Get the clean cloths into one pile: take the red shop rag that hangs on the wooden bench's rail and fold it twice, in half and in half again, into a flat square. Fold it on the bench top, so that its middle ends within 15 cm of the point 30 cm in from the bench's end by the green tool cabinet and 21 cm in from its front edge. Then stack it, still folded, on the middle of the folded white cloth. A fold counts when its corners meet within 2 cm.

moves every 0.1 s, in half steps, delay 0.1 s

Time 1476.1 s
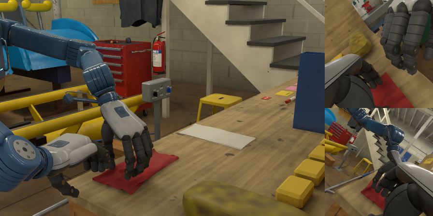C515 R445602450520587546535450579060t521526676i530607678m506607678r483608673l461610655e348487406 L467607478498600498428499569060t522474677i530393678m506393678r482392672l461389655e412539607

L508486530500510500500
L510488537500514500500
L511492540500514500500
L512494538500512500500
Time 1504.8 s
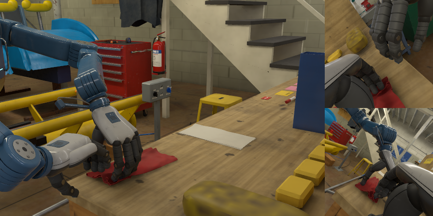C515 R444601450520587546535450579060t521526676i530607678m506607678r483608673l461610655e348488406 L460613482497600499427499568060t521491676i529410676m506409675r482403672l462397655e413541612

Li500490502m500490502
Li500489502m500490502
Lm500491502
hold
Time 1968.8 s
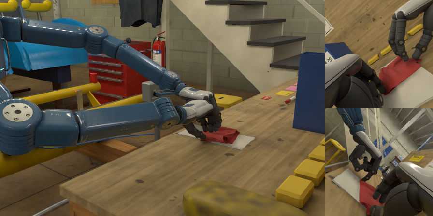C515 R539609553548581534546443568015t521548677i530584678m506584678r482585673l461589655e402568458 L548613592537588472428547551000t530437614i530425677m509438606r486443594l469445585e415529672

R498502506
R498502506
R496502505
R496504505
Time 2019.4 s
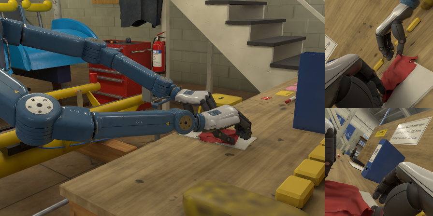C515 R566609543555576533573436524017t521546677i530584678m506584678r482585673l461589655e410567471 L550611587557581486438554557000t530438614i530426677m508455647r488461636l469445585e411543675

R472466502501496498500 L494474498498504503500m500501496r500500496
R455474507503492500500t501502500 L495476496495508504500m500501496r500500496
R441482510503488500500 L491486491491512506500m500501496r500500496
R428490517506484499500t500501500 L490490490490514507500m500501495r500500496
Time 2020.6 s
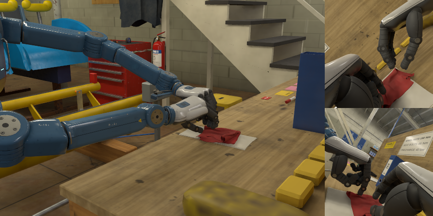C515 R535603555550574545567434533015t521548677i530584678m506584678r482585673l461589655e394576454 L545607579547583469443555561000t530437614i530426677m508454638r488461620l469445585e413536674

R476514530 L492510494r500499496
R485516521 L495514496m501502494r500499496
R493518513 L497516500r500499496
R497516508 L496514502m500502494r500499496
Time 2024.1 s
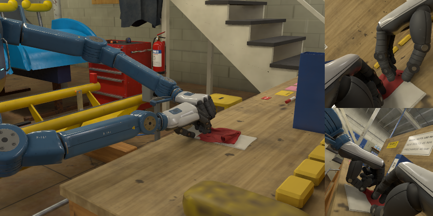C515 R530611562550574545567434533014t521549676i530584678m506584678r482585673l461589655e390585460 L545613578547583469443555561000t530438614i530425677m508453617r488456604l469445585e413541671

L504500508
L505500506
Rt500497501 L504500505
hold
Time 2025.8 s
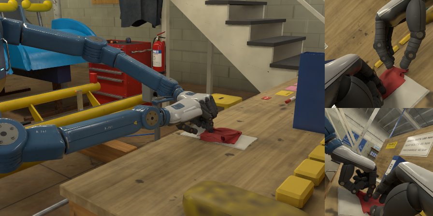C515 R533605557550574545567434533016t521548677i530584678m506584678r482585673l461589655e392580456 L547613579547583469443555561000t530438614i530425677m508453617r488456604l469445585e413541670

R518492478
R517494483
R516496484
R512498487
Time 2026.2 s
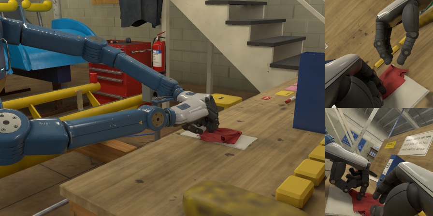C515 R537604553550574546567434533015t522548677i530584678m506584678r482585673l461589655e395573453 L547613579547583469443555561000t530438614i530425677m508453617r488456604l469445585e413541670

R507496490
hold
hold
hold
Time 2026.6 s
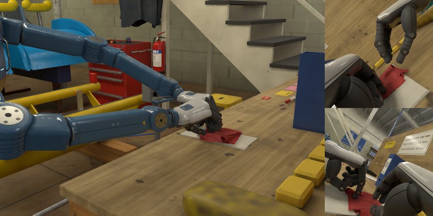C515 R539604550550574546567434533015t522548677i530584678m506584678r482585673l461589655e397568452 L547613579547583469443555561000t530438614i530425677m508453617r488456604l469445585e413541670

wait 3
R494498505
hold
hold
R496496505
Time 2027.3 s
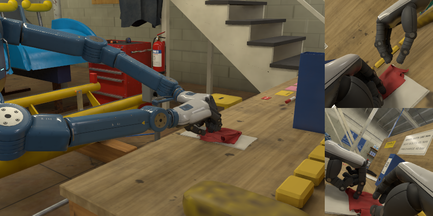C515 R539604551550574545567434533015t522548677i530584678m506584678r482585673l461589655e397569452 L547613579547583469443555561000t530438614i530425677m508453617r488456604l469445585e413541670

hold
Ri500501500
Rt520508499i501513502m500508503r500502501
Rt554530487i504561498m499531508r498521505l497506501
Rt568554466i506591482m499581501r495565501l489531499
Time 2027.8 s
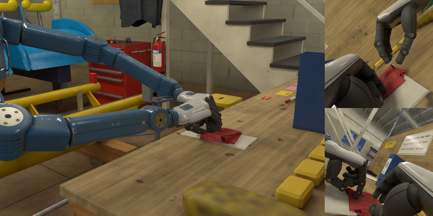C515 R539604551550574545567434533017t533552677i530593680m506589680r482587673l461589655e397569452 L547613579547583469443555561000t530438614i530425677m508453617r488456604l469445585e413541670

Rt549571446i506592464m500611474r494598480l483558488
Rt505573438i504560461m501596459r496587468l483565475
Rt487547459i502529474r499548472l492552469
Rt490519483i500507493m501512490r500516487l499519486
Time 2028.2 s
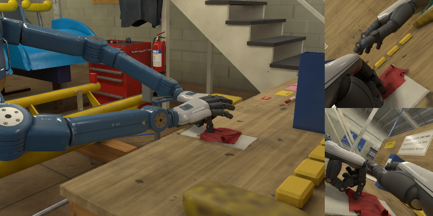C515 R539604551550573546567434533047t592635614i537697644m505709654r476691653l443654639e397569452 L547613579547583469443555561000t530438614i530425677m508453617r488456604l469445585e413541670

Rt498499502i495484516m500488511r500506494l502506495
Rt498478515i487442539m499430532r501470518l502487510
Rt483459519i488398539m500370503r505404520l508444519
Rt466442511i494389518m503372454r509366474l520398491
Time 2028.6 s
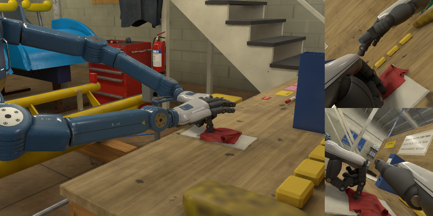C515 R539604551550574545567434533014t581633618i528666669m505670675r476681658l445659635e397569452 L547613579547583469443555561000t530438614i530425677m508453617r488456604l469445585e413541670

Rt455442495i498429502m504422432r508399433l522406451
Rr505457431l508448443
Rt483478495i499493499l506489466
Rt495493495m500498495l504501487
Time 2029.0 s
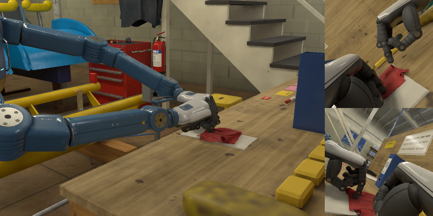C515 R539604551550574545567434533000t535569618i523576679m508562612r486558599l466554593e397569452 L547613579547583469443555561000t530438614i530425677m508453617r488456604l469445585e413541670

Rt497497497i501504501m500501495r500499497l502500495
Ri501504501
Ri501504501
Ri501504501
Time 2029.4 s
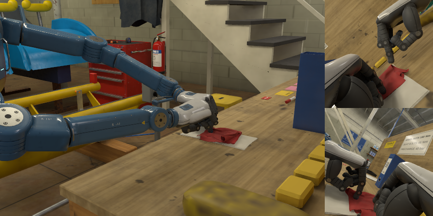C515 R539604551550574545567434533000t531564615i525573679m508562606r486557594l469554586e397569452 L547613579547583469443555561000t530438614i530425677m508453617r488456604l469445585e413541670

Ri501504501
Ri501504501
Ri501504501
Ri501504501
Ri501504501
Ri501504501
Ri501504501
Ri502504501
hold
R495498504
R494500505i501504501
R490502510
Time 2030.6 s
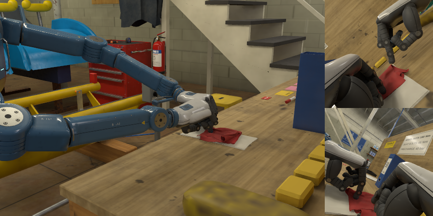C515 R539604551550574545567434533000t531564615i529571678m508563606r486557594l469554586e397569452 L547613579547583469443555561000t530438614i530425677m508453617r488456604l469445585e413541670

R484504516
R479506519
R477510518
R479514519
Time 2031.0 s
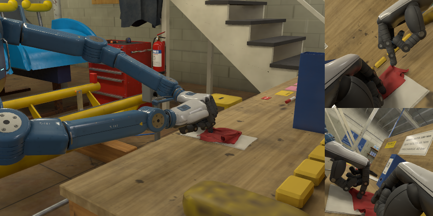C515 R536605553550574545567434533000t531564615i529571678m508563606r486557594l469554586e395573453 L547613579547583469443555561000t530438614i530425677m508453617r488456604l469445585e413541670

R483518517
R487518515i500504501
R491514509
R494510505
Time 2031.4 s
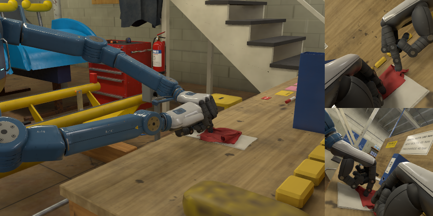C515 R533609556550574546567434533000t531564615i529571678m508563606r486557594l469554586e392579456 L547613579547583469443555561000t530438614i530425677m508453617r488456604l469445585e413541670

hold
hold
R498498503
hold
hold
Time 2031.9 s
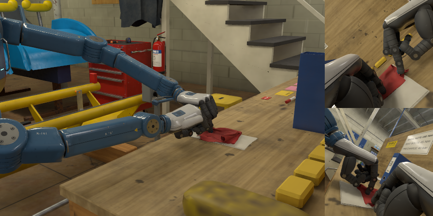C515 R533611557550574545567434533000t531564615i529571678m508563606r486557594l469554586e392580456 L547613579547583469443555561000t530438614i530425677m508453617r488456604l469445585e413541670

hold
R497496500
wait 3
R496498502
R496502505
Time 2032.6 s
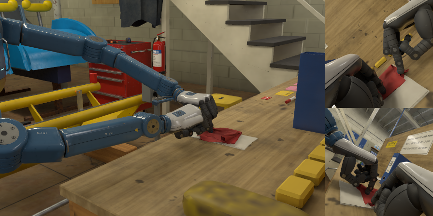C515 R533611556550574546567434533000t531564615i529571678m508563606r486557594l469554586e392580456 L547613579547583469443555561000t530438614i530425677m508453617r488456604l469445585e413541670

R496504505
R495508506
R495508506
R496508505
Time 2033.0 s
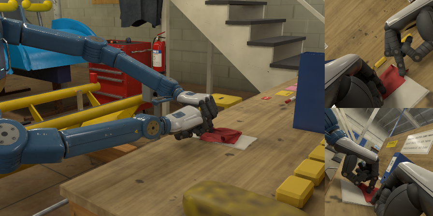C515 R533613557550574545567434533000t531564615i529571678m508563606r486557594l469554586e392581457 L547613579547583469443555561000t530438614i530425677m508453617r488456604l469445585e413541670

R498504503
R498502503
hold
hold
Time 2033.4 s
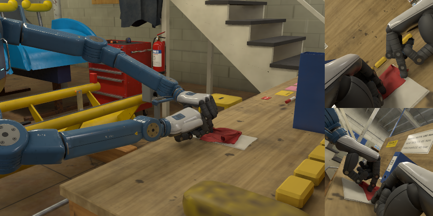C515 R533615557550574546567434533000t531564615i529571678m508563606r486557594l469554586e391581457 L547613579547583469443555561000t530438614i530425677m508453617r488456604l469445585e413541670

hold
R496498502
R496500502
hold
R498500503
R498500503
R496500502
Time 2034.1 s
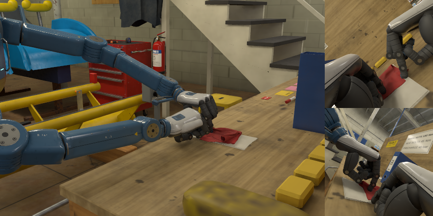C515 R533615557550574546567434533000t531564615i529571678m508563606r486557594l469554586e391581457 L547613579547583469443555561000t530438614i530425677m508453617r488456604l469445585e413541670

hold
hold
R498500503
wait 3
R496502502
hold
Ri501504501
R498502503
hold
hold
L499500504
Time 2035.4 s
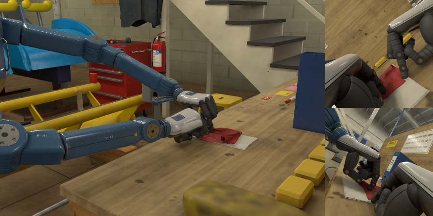C515 R533615557550574546567434533000t531564615i530572678m508563606r486557594l469554586e391581457 L547613579547583469443555561000t530438614i530425677m508453617r488456604l469445585e413541670

L500500507
L501500508
Ri500504501 L502500511
L501500513
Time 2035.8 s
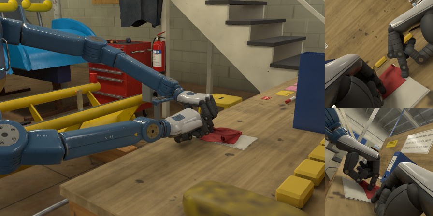C515 R533615557550574546567434533000t531564615i530572678m508563606r486557594l469554586e391581457 L547613580547583469443555561000t530438614i530425677m508453617r488456604l469445585e413541670

L502500514
Ri500504501 L502500511
L501500508
hold
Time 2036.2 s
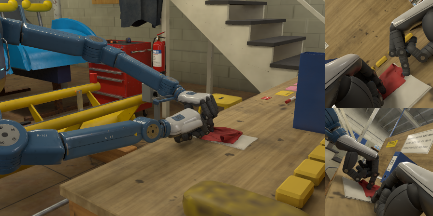C515 R533615557550574546567434533000t531564615i529573679m508563606r486557594l469554586e391581457 L548613581547583469443555561000t530438614i530425677m508453617r488456604l469445585e413541670

Ri500504501
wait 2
Ri501504501
L498500506
L500500507
Ri500504501 L500500510
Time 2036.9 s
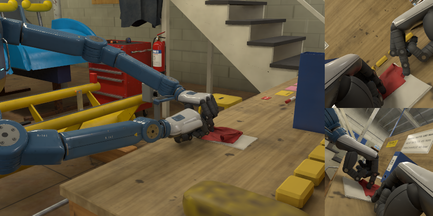C515 R533615557550574546567434533000t531564615i530575679m508563606r486557594l469554586e391581457 L548613582547583469443555561000t530438614i530424677m508453617r488456604l469445585e413541670

Ri500504501 L502500511
Ri500504501 L502500511
Ri500504501 L500500507
Ri500504501 L500500507
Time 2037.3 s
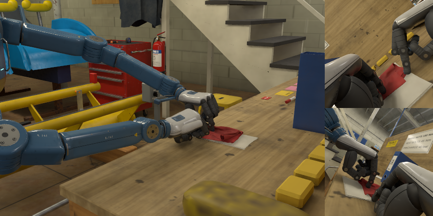C515 R533616557550574546567434533000t531564615i530578680m508563606r486557594l469554586e391581457 L549613583547583469443555561000t530438614i530424677m508453617r488456604l469445585e413541670

Ri500504501
Ri501504501
Ri501504501
Ri501504501
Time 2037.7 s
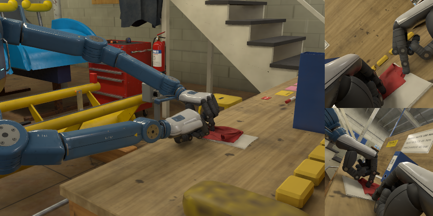C515 R533616557550574545567434533000t531564615i530583681m508563606r486557594l469554586e391581457 L549613584547583469443555561000t530438614i530424677m508453617r488456604l469445585e413541670

Ri500504501
Ri500504501
Ri500504501
Ri500504501
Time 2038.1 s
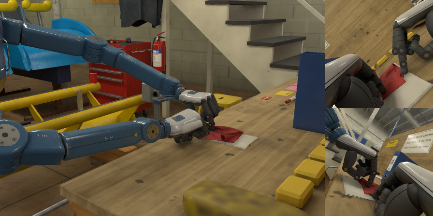C515 R533616557550574545567434533000t531564615i531588682m508563606r486557594l469554586e391581457 L549613584547583469443555561000t530438614i530424677m508453617r488456604l469445585e413541670

Ri500504501
hold
Ri500502500
R496494502i500498500
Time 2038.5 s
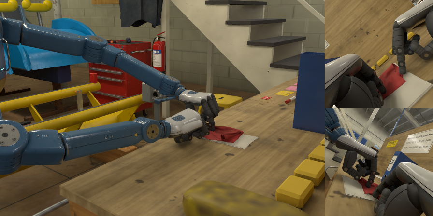C515 R533616557550574545567434533000t531564615i531591683m508563606r486557594l469554586e391581457 L549613584547583469443555561000t530438614i530424677m508453617r488456604l469445585e413541670

R496492502i500496499
R497486500
R497480500
R501474496i500496499
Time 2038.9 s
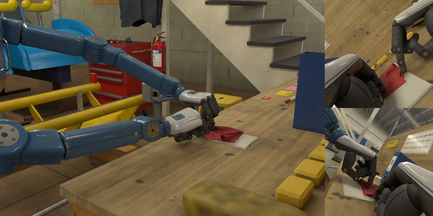C515 R533614557550574545567434533000t531564615i531587682m508563606r486557594l469554586e391581457 L549613584547583469443555561000t530438614i530424677m508453617r488456604l469445585e413541670

R501474491i500495499
R503474482
R502474477
R505474476
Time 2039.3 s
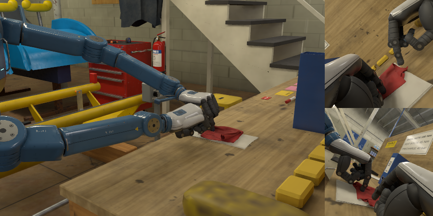C515 R534609553550574545567434533000t531564615i531583681m508563606r486557594l469554586e392578454 L549613584547583469443555561000t530438614i530424677m508453617r488456604l469445585e413541670

R504476481
R501482486
R499488492
hold
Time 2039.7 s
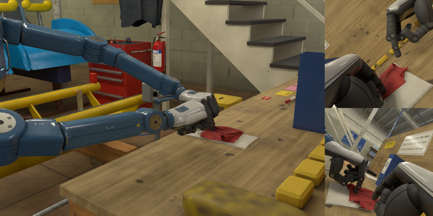C515 R535605549550574545567434533000t531564615i531582681m508563606r486557594l469554586e393572450 L549613584547583469443555561000t530438614i530425677m508453617r488456604l469445585e413541670

R498494503
hold
hold
R496498502
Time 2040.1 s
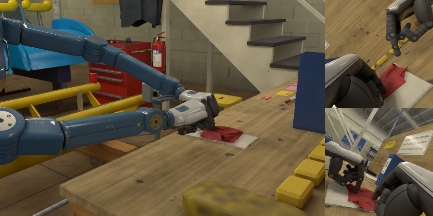C515 R535604548550574545567434533000t531564615i531582681m508563606r486557594l469554586e394570449 L549613584547583469443555561000t530438614i530425677m508453617r488456604l469445585e413541670

hold
R495498506499500502500
R495498514496500505500
R495498521492498511500
R494500525489496515500
R493500530487496518500
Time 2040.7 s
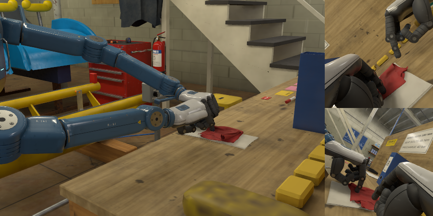C515 R535605550546577544570438535000t531564615i531582681m508563606r486557594l469554586e395569450 L549613584547583469443555561000t530438614i530425677m508453617r488456604l469445585e413541670

R492502531486498519500
R493500530487498518500
R495506528491496516500
R495510524493498510500
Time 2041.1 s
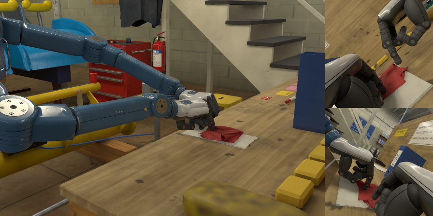C515 R534607556535586537577451542000t531564615i531582681m508563606r486557594l469554586e402563453 L549613584547583469443555561000t530438614i530425677m508453617r488456604l469445585e413541670

R496514516495500506500
R497512510 L496500502
R500508507
hold
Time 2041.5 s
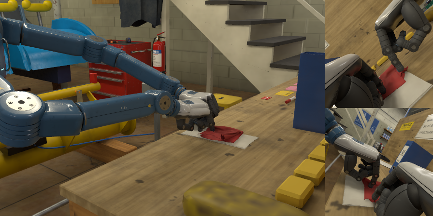C515 R533610559529589535579457544000t531564615i531582681m508563606r486557594l469554586e405562457 L549613584547583469443555561000t530438614i530425677m508453617r488456604l469445585e413541670

hold
hold
R496500502
R498502503
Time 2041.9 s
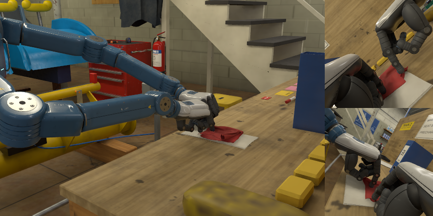C515 R533611559529589535579457544000t531564615i531582681m508563606r486557594l469554586e405562457 L549613584547583469443555561000t530438614i530424677m508453617r488456604l469445585e413541670

R498504503
R499506502
R499510502
R499512502
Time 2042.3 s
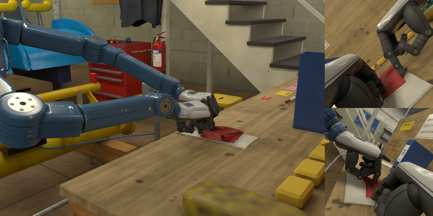C515 R534613560529589535579457544000t531564615i531582681m508563606r486557594l469554586e405563457 L549613584547583469443555561000t530438614i530425677m508453617r488456604l469445585e413541670

R499510502
R496508502
R496504502
R496504502
